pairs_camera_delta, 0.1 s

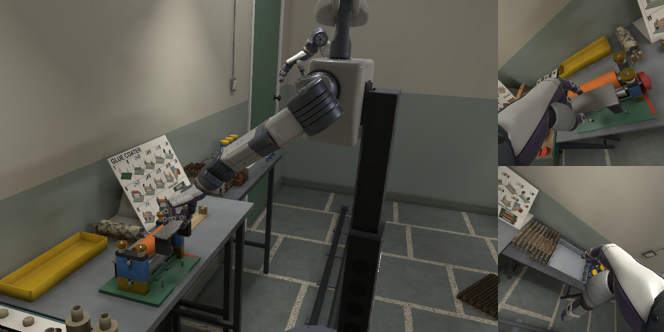R 203 -393 1882, -4 95 30, -91 -15 38, 96, tips 15 -12 123, 21 106 124, 4 106 125, -13 107 122, -28 104 102. L -190 167 1162, -9 95 31, 99 10 -4, 6, tips 12 -45 123, 24 -97 125, 5 -36 72, -10 -40 66, -21 -39 59. Base. Camera 701, 4 -95 -30

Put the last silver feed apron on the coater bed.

R: position x=-1 y=+0 z=+0 | L: position x=-1 y=+28 z=+7 rotation rx=-0.1 ry=-0.1 rz=+0.0 grip=-6 thumb thumb_x=+5 thumb_y=-23 thumb_z=-11 index index_x=-3 index_y=+21 index_z=+1 middle middle_x=+0 middle_y=+1 middle_z=+0 ring ring_x=+0 ring_y=+0 ring_z=+0 little little_x=+0 little_y=+0 little_z=+0 | base forward=+0 left=+0 turn_left=+0.0
